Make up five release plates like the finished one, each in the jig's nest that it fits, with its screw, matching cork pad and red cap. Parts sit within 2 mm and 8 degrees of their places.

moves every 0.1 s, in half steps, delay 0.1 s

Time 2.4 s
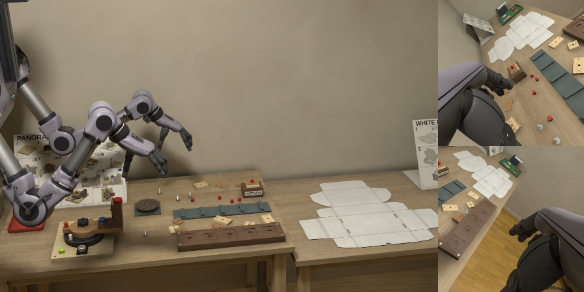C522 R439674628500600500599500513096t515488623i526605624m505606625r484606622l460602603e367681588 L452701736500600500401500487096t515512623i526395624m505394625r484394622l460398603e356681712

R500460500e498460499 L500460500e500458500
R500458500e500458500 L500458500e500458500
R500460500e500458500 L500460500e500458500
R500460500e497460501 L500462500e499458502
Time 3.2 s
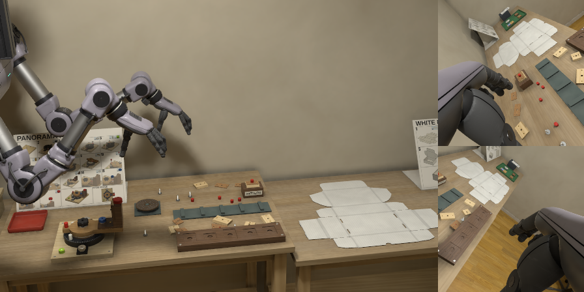C522 R439659628500600500599500513096t515488623i526605624m505606625r484606622l460602603e365664588 L452686736500600500401500487096t515512623i526395624m505394625r484394622l460398603e356664712

hold
hold
hold
hold
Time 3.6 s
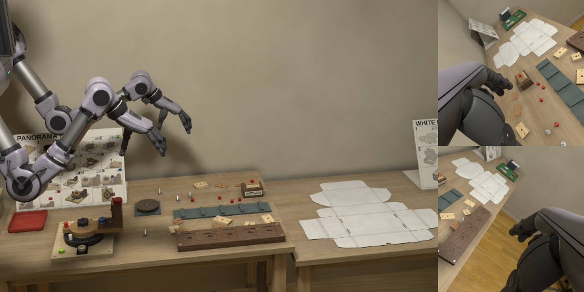C522 R439659628500600500599500513096t515488623i526605624m505606625r484606622l460602603e365664588 L452685736500600500401500487096t515512623i526395624m505394625r484394622l460398603e356663712

B500500499
B503501494
B509503484
B515505472
B520507462
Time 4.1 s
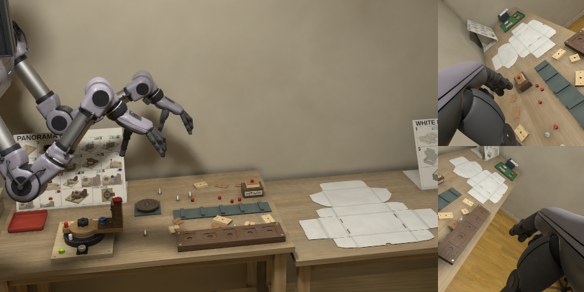C522 R440659625500600500599500510096t515488623i526605624m505606625r484606622l460602603e365664587 L456685733500600500401500490096t515512623i526395624m505394625r484394622l460398603e361663711

L500500500 B525508452
B531509442
B535510436
B538511430
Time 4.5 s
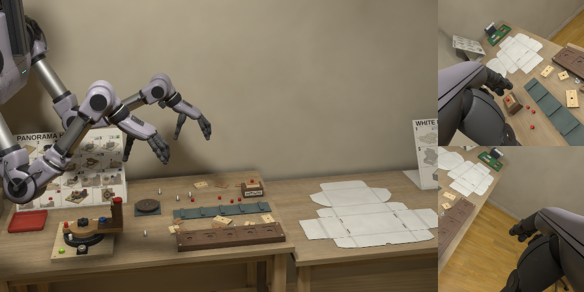C522 R444659611500600500600500495096t515488623i526605624m505606625r484606622l460602603e364664584 L476686715500600500400500505096t515512623i526395624m505394625r484394622l460398603e380663708

B540511426
B542511421
B542512420
B543512418
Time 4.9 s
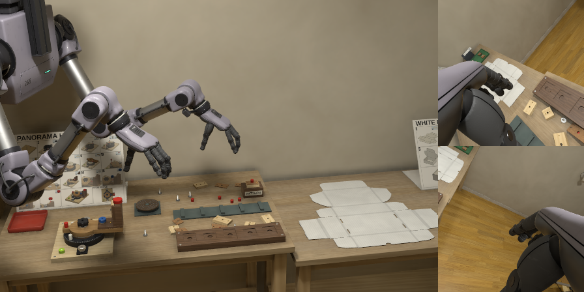C522 R446659589501600500596500473096t515488623i526605624m505606625r484606622l460602603e362664581 L501685683500600500404500527096t515512623i526395624m505394625r484394622l460398603e406663697

B543512420
B541511424
B538510429
B535510434
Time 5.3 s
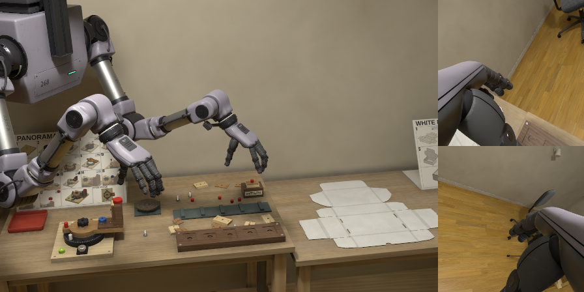C522 R443659566501600500587500451096t515488623i526605624m505606625r484606622l460602603e360664577 L518685645500600500413500549096t515512623i526395624m505394625r484394622l460398603e429663681

B530509443
B526508451
B520506461
B515505471
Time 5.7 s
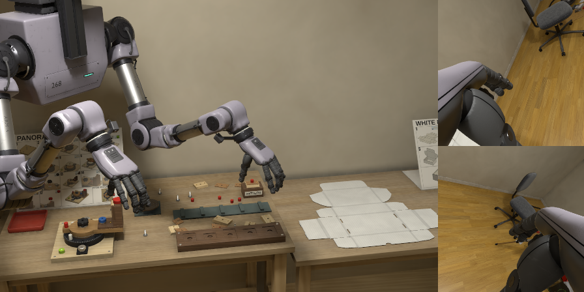C522 R437659551501600500578500438096t515488623i526605624m505606625r484606622l460602603e357664576 L525685617500600500422500562096t515512623i526395624m505394625r484394622l460398603e441663668

B510504481
hold
hold
hold
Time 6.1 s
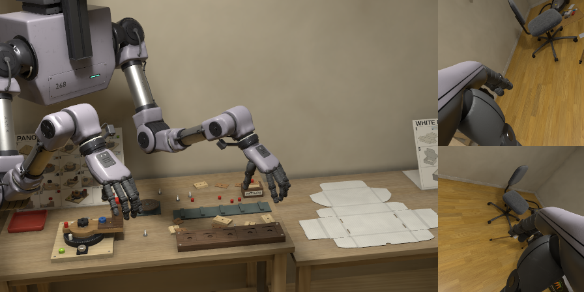C522 R435659547501600500575500434096t515488623i526605624m505606625r484606622l460602603e357664576 L526685608500600500425500566096t515512623i526395624m505394625r484394622l460398603e444663665

hold
hold
Lm500501500
Lm500515500r501508501l500501501
Lm500547485r503538496l504520506
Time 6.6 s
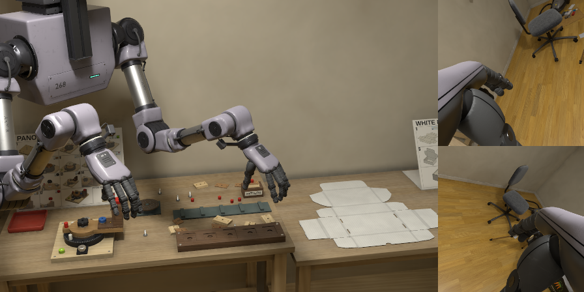C522 R435659547500600500575500434096t515488623i526605624m505606625r484606622l460602603e357664576 L526685609500600500425500566096t515512623i526395624m505395625r484394622l460398603e444663665

Lm500554465r505562470l511551497
Li500501500m500540454r504552450l512560470
Lm500516466r501525455l507538452
Lr500504475l502513464
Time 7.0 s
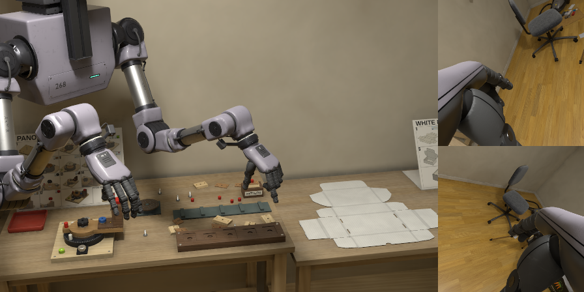C522 R435659547500600500575500434096t515488623i526605624m505606625r484606622l460602603e357664576 L526685609500600500425500566072t515512623i526396625m505454584r489459582l473459587e444663665

Li500499500m500501494
Lr500499496l500500495
L493504503500504500500t500497501i499508501l500499497
L484512511500512500500t500493501i499512501r500500499
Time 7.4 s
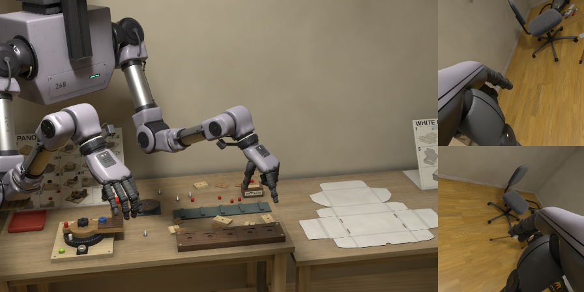C522 R435659547500600500575500434096t515488623i526605624m505606625r484606622l460602603e357664576 L526685609500600500425500566071t515512623i526395625m505456574r489460567l473463561e443664665

L468524522500520500500t500491501i499511500
L453534530500524500500t500490501i499509498
L437544539500526500500t500490498i499509493
L424552547500528500500t500489493i499510489
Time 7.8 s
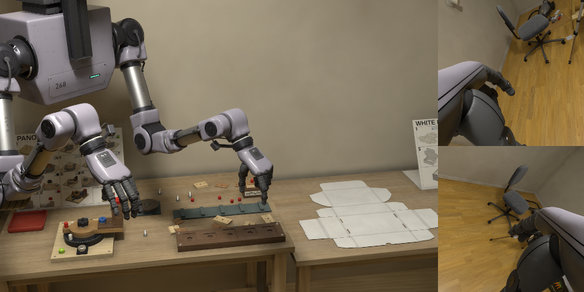C522 R435659547500600500575500434096t515488623i526605624m505606625r484606622l460602603e357664576 L518691614501600500435500576052t515501625i524411624m505456574r489460566l473463560e436669673

L417556555499528502500t500489489i499509487
L413556557501528503500t500490486i499509491
L414554555501528503500t500490491i499509496
L413558554499528502500t500490495i499510499
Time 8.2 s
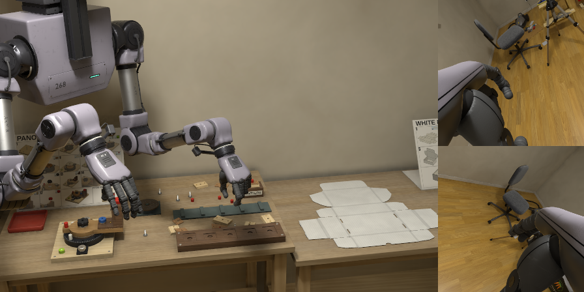C522 R435659547500600500575500434096t515488623i526605624m505606625r484606622l460602603e357664576 L500702625500600500452500588030t515486611i523425610m505456574r489460566l473463560e421674687

L414560555500528500500t500490499i499510500
L415560554500528500500t500491499i499508500
L414562555501528503500t500491500
L418562558501526503500t500493500i500504500
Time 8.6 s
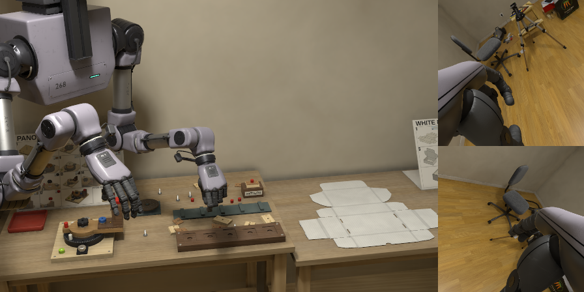C522 R435659547500600500575500434096t515488623i526605624m505606625r484606622l460602603e357664576 L482715637501600500472500596013t515474609i522436610m505456574r489460566l473463560e406673702

L419560556500526500500t500501500i500502499
L417560555500528500500t501498497i499509496m500500498r500500498l500500498
L415558554499528502500t500503500i500501500m500500501r500500499l500500499
L417558555499528502500t500498500m500500501r500500501l500500501
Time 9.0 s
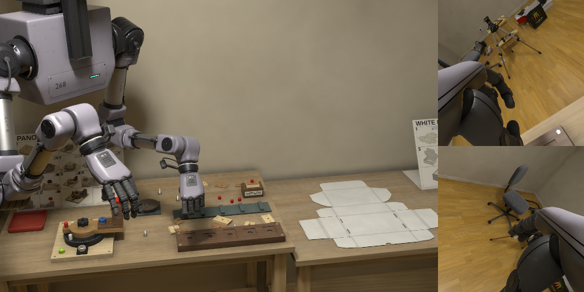C522 R435659547500600500575500434096t515488623i526605624m505606625r484606622l460602603e357664576 L464728649501600500491500600005t516470607i522443608m505456573r489460565l473463559e395669715

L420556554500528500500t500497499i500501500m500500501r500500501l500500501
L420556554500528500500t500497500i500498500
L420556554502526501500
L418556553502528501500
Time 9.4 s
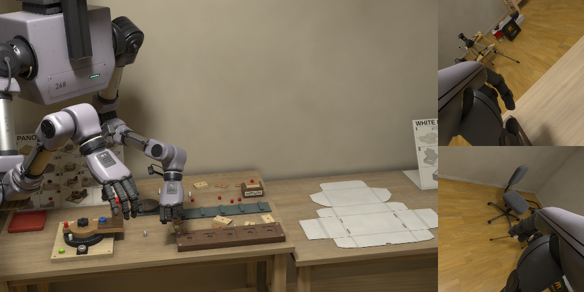C522 R435659547500600500575500434096t515488623i526605624m505606625r484606622l460602603e357664576 L447740660501600500512500599004t516468608i522441609m505456574r489460566l473463560e387664724

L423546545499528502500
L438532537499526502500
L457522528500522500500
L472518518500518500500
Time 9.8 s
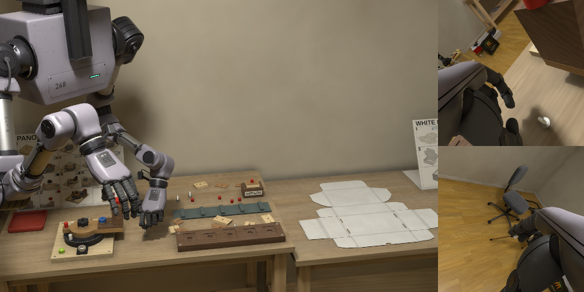C522 R435659547500600500575500434096t515488623i526605624m505606625r484606622l460602603e357664576 L432749669500600500531500595005t516468608i522439609m505456574r489460566l473463559e383661728

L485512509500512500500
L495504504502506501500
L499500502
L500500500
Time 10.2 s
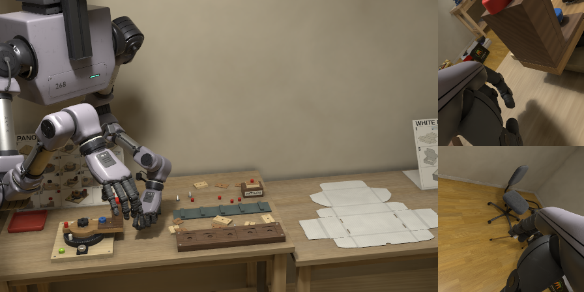C522 R435659547500600500575500434096t515488623i526605624m505606625r484606622l460602603e357664576 L429751671500600500538500592005t516468608i522439609m505456574r489460566l473463559e383661728

hold
L504494505500504500500
L511484513500508500500
L521482527500512500500
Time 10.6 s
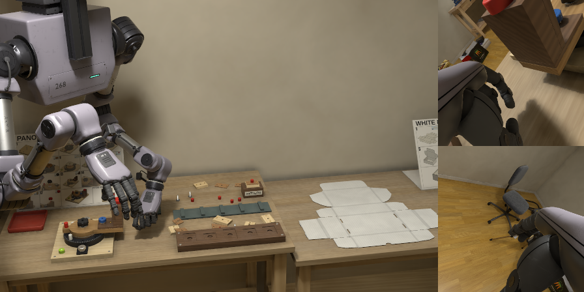C522 R435659547500600500575500434096t515488623i526605624m505606625r484606622l460602603e357664576 L430750672500600500540500592005t516468608i522439609m505456574r489460566l473463559e384661730

L533486539500516500500
L543492552500518500500
L548496563499518502500
L551500569499518502500
